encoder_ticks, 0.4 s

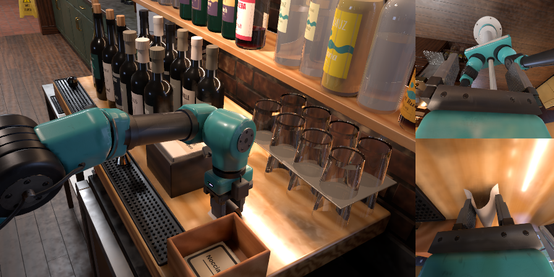R joints 17 33 67 -23 75 -80, 635 -587 23, -2 -5 -100, 93 -37 0, 40. L joints -60 18 81 -10 98 30, 361 -69 316, 0 0 -100, -51 -86 0, 94. Camera 84 -852 577, 73 43 -52, 53 -85 4
2242,2426,2815,1786,2898,1138,40,1366,2257,2973,1934,3160,2386,94

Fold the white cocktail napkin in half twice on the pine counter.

2241,2425,2812,1786,2902,1138,20,1366,2257,2973,1934,3160,2386,94
